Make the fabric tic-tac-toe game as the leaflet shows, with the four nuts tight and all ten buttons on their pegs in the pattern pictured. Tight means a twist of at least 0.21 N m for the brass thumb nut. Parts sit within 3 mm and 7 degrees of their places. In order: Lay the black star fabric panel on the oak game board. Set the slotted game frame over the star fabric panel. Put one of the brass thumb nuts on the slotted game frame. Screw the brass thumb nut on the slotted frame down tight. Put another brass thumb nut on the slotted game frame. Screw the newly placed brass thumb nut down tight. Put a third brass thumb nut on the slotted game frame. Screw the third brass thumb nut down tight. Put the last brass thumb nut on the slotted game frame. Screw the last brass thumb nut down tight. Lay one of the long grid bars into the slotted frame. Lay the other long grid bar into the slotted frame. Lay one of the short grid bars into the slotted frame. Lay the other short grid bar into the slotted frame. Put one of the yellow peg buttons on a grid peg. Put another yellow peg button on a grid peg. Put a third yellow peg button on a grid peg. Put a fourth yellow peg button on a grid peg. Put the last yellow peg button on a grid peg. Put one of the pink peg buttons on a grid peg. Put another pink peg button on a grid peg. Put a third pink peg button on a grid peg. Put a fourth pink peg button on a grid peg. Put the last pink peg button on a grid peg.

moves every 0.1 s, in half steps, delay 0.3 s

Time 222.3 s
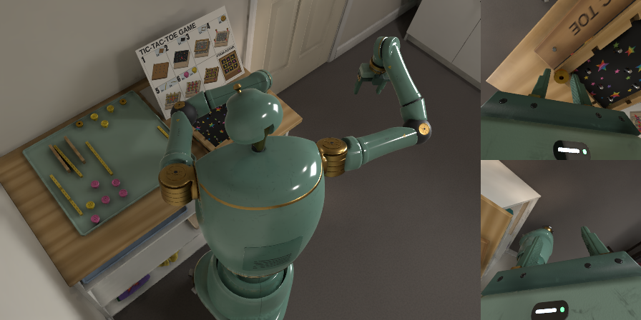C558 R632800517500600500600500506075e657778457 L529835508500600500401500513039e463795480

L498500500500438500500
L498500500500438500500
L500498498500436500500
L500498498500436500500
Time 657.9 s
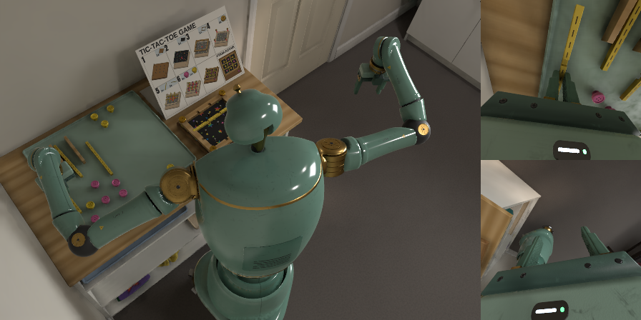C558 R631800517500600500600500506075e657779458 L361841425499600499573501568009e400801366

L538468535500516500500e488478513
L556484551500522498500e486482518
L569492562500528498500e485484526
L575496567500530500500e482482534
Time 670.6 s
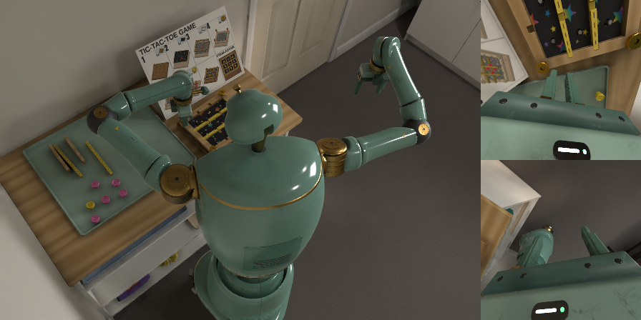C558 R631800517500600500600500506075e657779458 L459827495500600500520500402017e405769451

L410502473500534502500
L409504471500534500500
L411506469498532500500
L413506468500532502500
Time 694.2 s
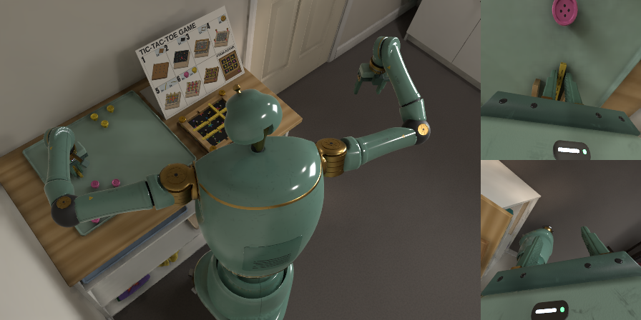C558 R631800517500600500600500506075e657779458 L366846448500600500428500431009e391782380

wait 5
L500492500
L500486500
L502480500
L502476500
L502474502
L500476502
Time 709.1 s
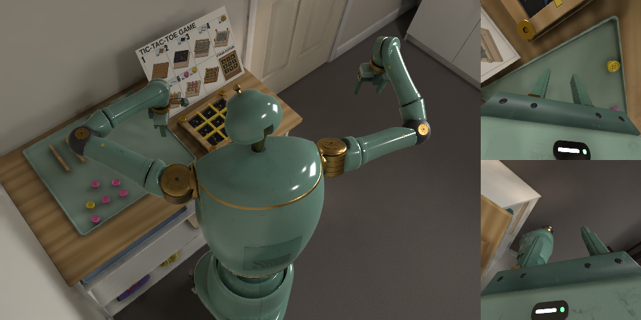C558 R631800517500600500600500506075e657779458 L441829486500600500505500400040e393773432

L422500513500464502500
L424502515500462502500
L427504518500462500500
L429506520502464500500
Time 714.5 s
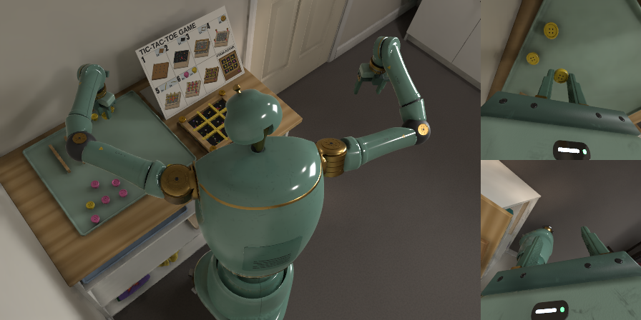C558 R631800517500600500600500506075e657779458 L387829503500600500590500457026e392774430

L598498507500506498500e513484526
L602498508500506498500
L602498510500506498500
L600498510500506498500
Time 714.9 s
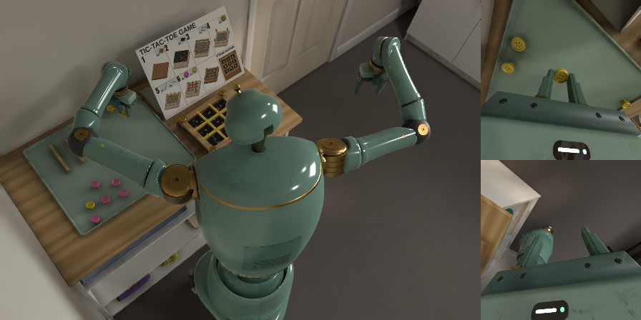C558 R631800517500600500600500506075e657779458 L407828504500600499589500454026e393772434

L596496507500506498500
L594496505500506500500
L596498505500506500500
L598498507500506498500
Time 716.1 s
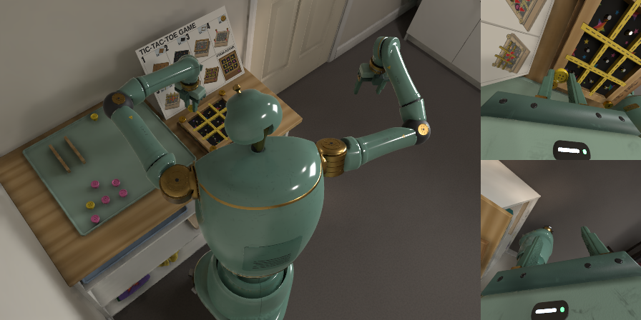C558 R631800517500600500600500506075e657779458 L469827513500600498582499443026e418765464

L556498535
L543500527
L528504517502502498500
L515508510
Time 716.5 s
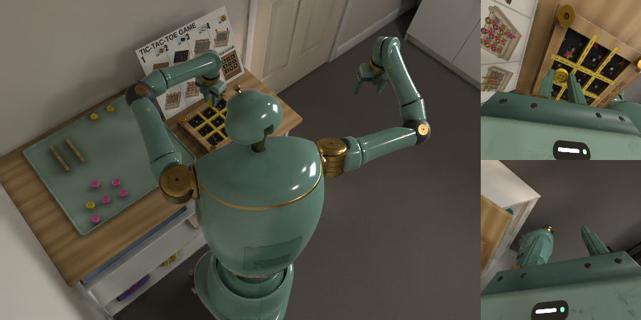C558 R631800517500600500600500506075e657779458 L487827521500600499581499441026e433765473

L506512503
L502516500
L500518498
L500518498
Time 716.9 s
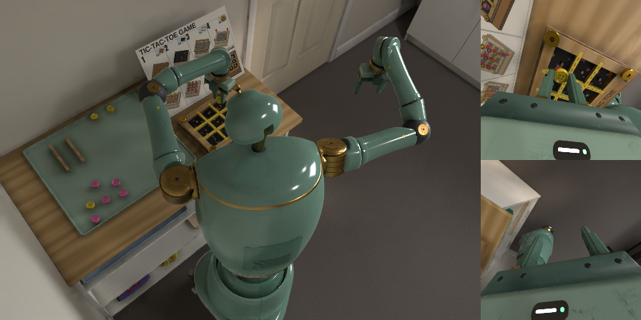C558 R631800517500600500600500506075e657779458 L494828525501600499580499440026e441767476

L500514498
L500512498
hold
L500502500
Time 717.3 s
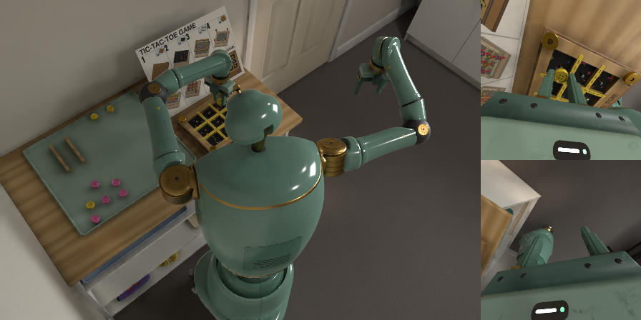C558 R631800517500600500600500506075e657779458 L494832525501600499580499440026e441769477

hold
hold
hold
hold
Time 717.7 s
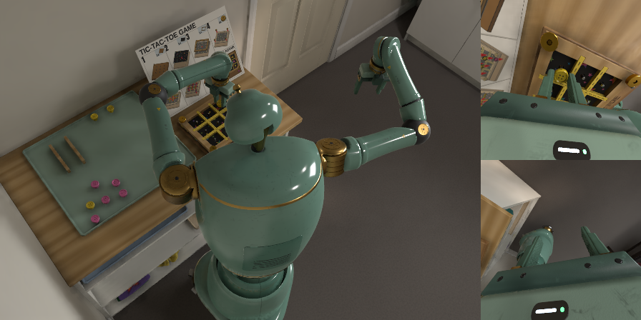C558 R631800517500600500600500506075e657779458 L494833525501600499580499440026e441770477

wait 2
L500500500
L502500502
L502502504
L502502504
L500504502
hold
L500502498
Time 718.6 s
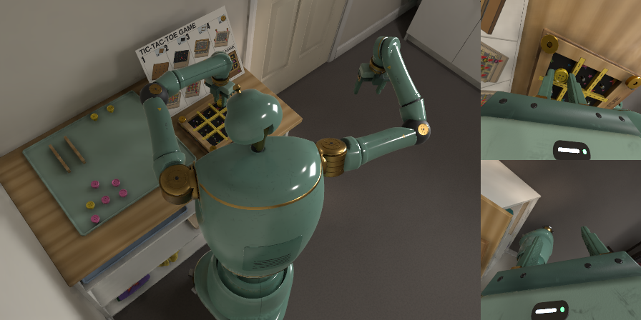C558 R631800517500600500600500506075e657779458 L495834526501600499580499440026e441770477

L500504498
L498506498
hold
L498502500
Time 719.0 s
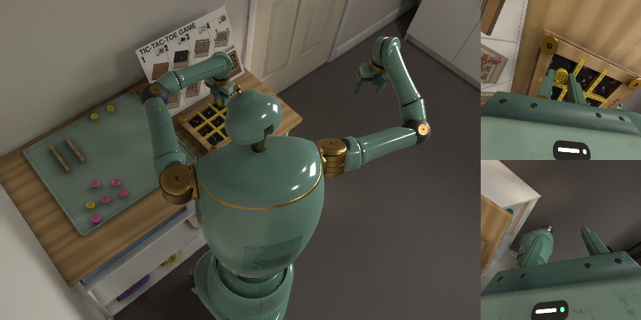C558 R631800517500600500600500506075e657779458 L495835526501600499580499440026e442771478

hold
L498502500
L498504500
L498506500
L498506500
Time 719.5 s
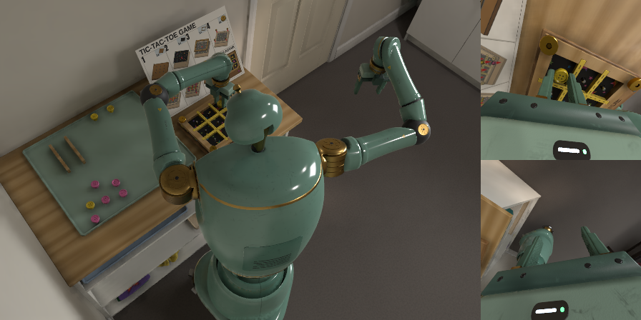C558 R632800517500600500600500506075e657779458 L495836526501600499580499440026e441771478

L498504500
L498504500
L498504500
L498504500
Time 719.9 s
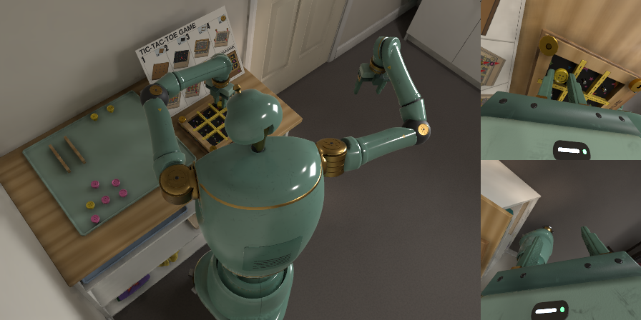C558 R632800517500600500600500506075e657779458 L495837526501600499580499440026e441772478

L500500500
hold
hold
hold
hold
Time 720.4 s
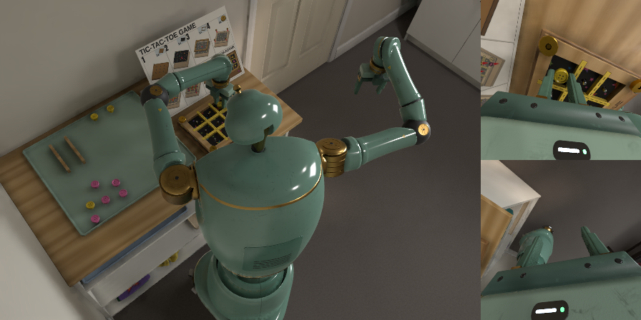C558 R632800517500600500600500506075e657779458 L495837526501600499580499440026e442772478

hold
hold
hold
hold
hold
hold
hold
hold
L500502500
L500504498
L500506498
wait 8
L498504498
L498502498
L498500498
L500498498
L500496498
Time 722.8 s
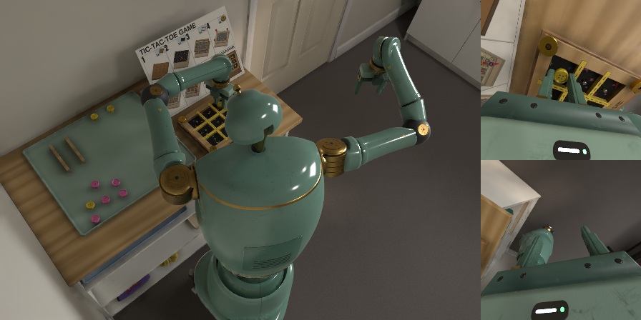C558 R632800517500600500600500506075e657779458 L495837526501600500580499440026e442772478

hold
L500496500
hold
hold
hold
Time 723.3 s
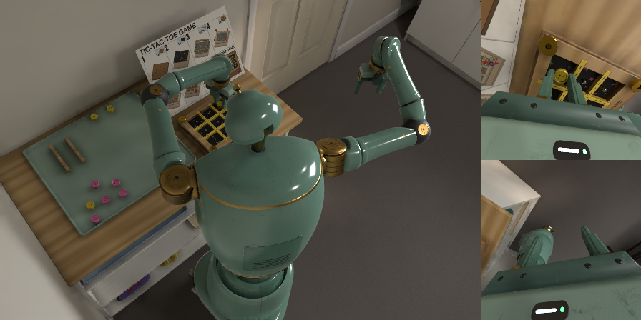C558 R631800517500600500600500506075e657779458 L495837526501600499580499440026e441772478

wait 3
L500500498500500500490
hold
hold
L500502500
hold
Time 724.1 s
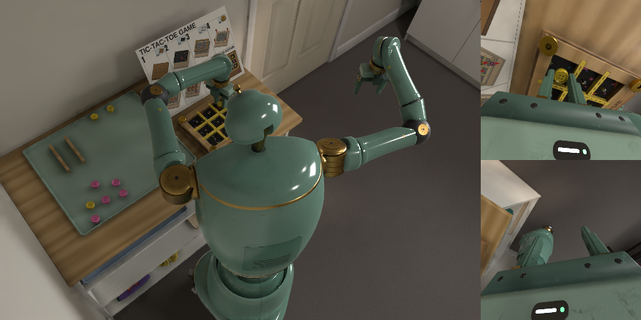C558 R631800517500600500600500506075e657779458 L495837526501600499580499440026e442772478

L500502498
L500502498
L500504498
L500506498
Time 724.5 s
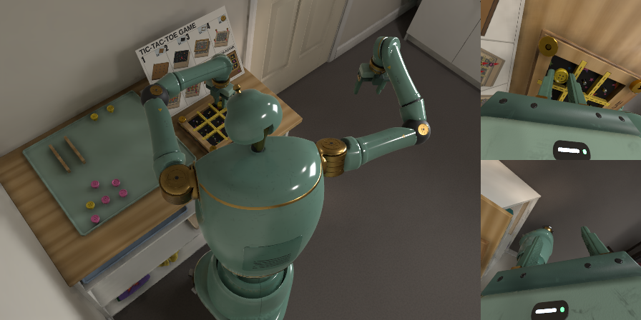C558 R631800517500600500600500506075e657779458 L495837526501600499580499440026e442772478

L500508498
L500510498
L498512498
L498514498
L498516498
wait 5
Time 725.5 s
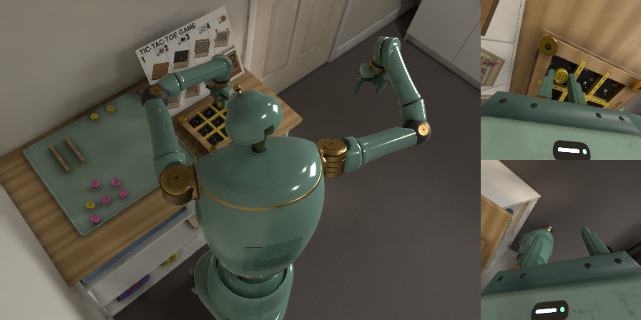C558 R632800517500600500600500506075e657779458 L495837526501600500580499440026e442773478

hold
hold
L498512498
L498510498
L498508498
L498506498
L498504500
L498502500
L498498500
hold
L500496500
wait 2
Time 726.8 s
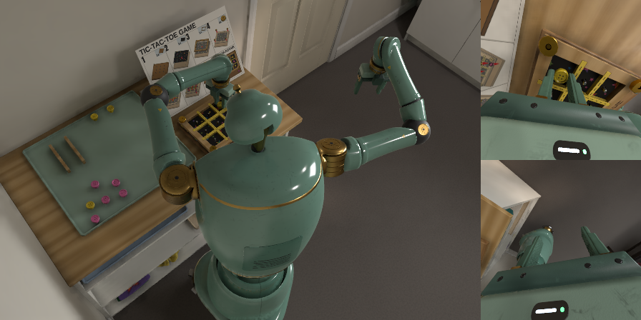C558 R631800517500600500600500506075e657779458 L495837526501600499580499440026e442772478

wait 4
L500502498
hold
hold
L500500500
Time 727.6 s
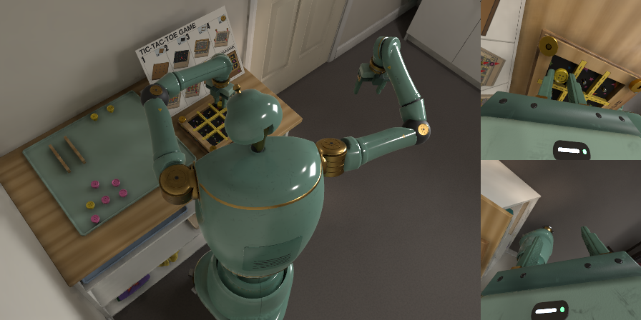C558 R631800517500600500600500506075e657779458 L495837526501600499580499440026e442772478

hold
hold
L500500498500500500514
L500500498500500500511
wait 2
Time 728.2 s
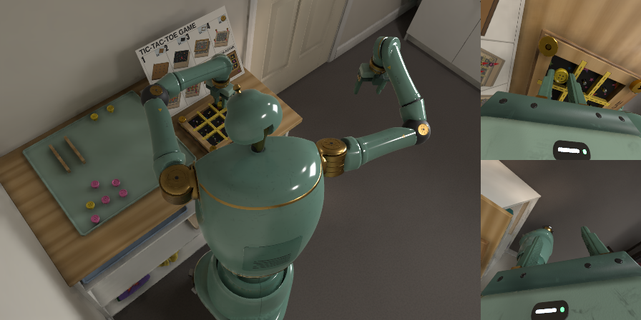C558 R631800517500600500600500506075e657779458 L495837526501600499580499440026e442772478

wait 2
L500490500
L500480500
L500472500500498500500
L500470498500496500500
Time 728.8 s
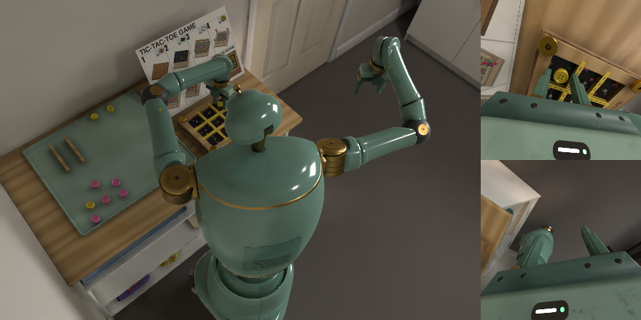C558 R631800517500600500600500506075e657779458 L495837526501600499580499440037e442772478

L491470491500488498500
L474472483502482498500
L451482468502480500500
L434494458500478500500
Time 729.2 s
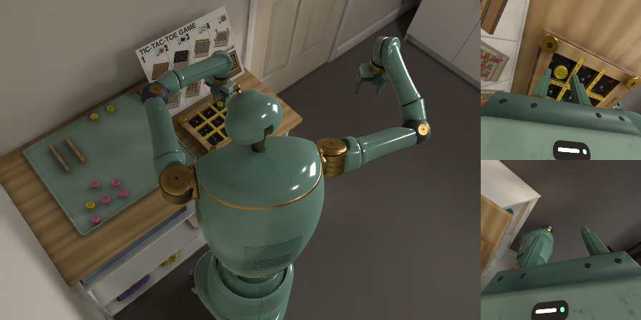C558 R631800517500600500600500506075e657779458 L495832526501600499581499441037e442770477

L421502452500476500500
L413502450500476500505
L414496448500476500500
L415494448500476500497
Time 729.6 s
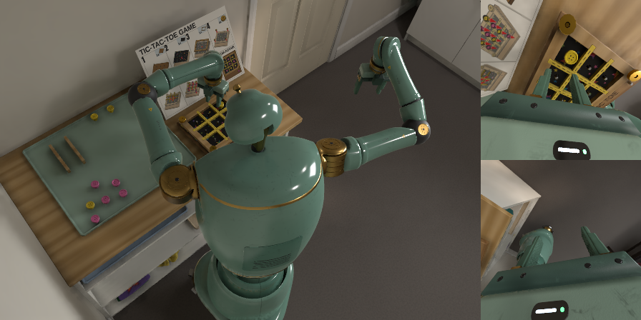C558 R632800517500600500600500506075e657779458 L486828520501600501589499454037e431765472

L416496446500476500500
L414498444500474500500
L409500449500474502500
L404500457500474502500
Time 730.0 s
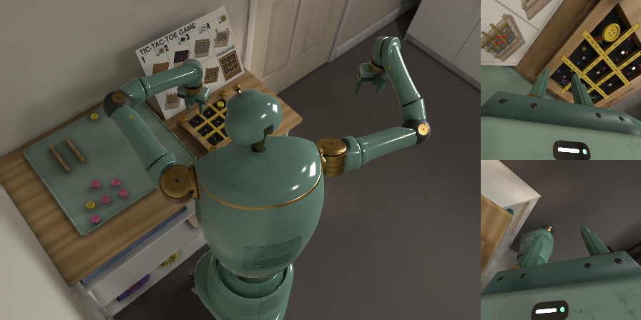C558 R631800517500600500600500506075e657779458 L468828510502600502595499470039e414763460

L404500463500474500500
L403500469500472500504
L402500474500472502500
L404500481500472502497
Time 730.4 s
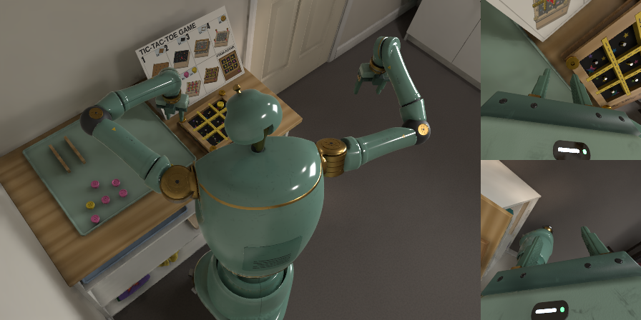C558 R631800517500600500600500506075e657779458 L450828499501600504599499488039e401764444

L402504491500472502500
L402506499500472502500
L402506509500472502500
L403504517502472502500
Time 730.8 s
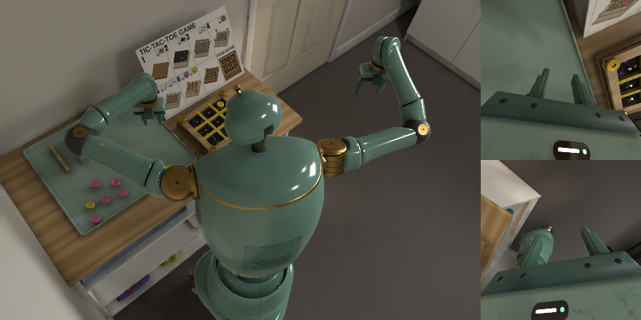C558 R631800517500600500600500506075e657779458 L430828494500600504600499508040e393767429

L405502523502474502500e498500498
L406502527502474502500
L407500535502474502500
L409498540502474502500
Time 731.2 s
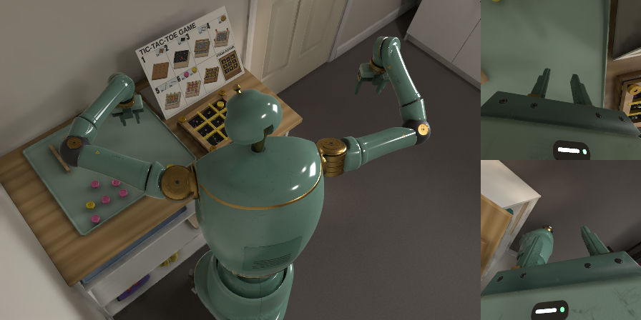C558 R631800517500600500600500506075e657779458 L409829495499600505596500529040e390770423

L413496540502476502500
L419498535502478502500
L432506528502480502500
L447516524502482502500
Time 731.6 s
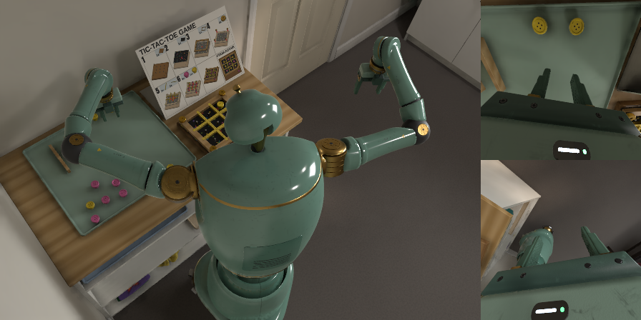C558 R631800517500600501600500506075e657779458 L389830502498600505589500546040e391770427

L463528520502488502500
L478534516
L487536511502498502500
L493534509502498502500
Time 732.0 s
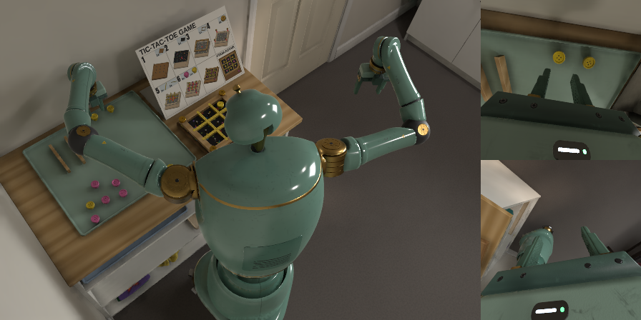C558 R631800517500600500600500506075e657779458 L375831507497600504581500559040e394772435

L497528506
L500520502
L498516500
L498514500
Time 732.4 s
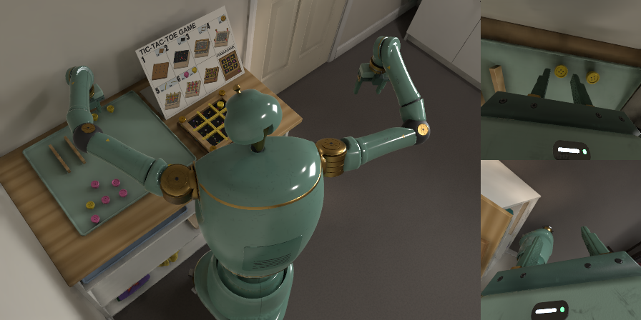C558 R631800517500600500600500506075e657779458 L371839510496600505579500562040e396776439

hold
hold
hold
hold
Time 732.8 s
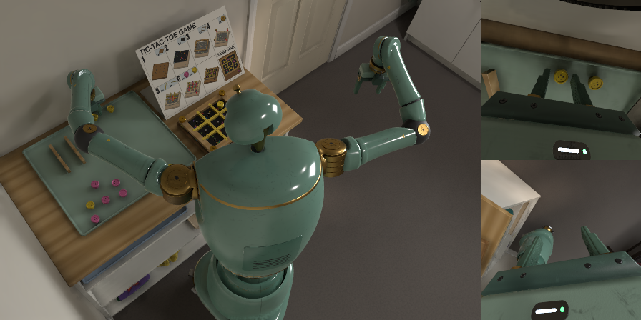C558 R631800517500600500600500506075e657779458 L371843510496600505579500562040e396777440

hold
hold
hold
L500498498
L500498496500500500494
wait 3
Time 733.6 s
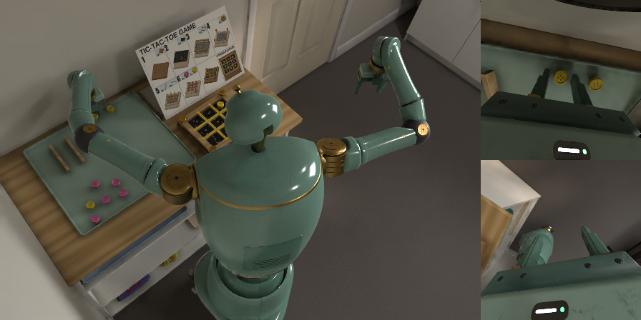C558 R631800517500600500600500506075e657779458 L371843510496600505579500562040e396777440

hold
hold
L500500500500500500494
hold
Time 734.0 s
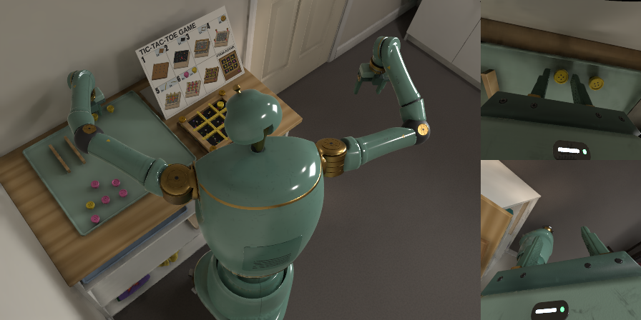C558 R631800517500600500600500506075e657779458 L371843510496600505579500562034e396777439

L500498500500500500494
hold
hold
hold
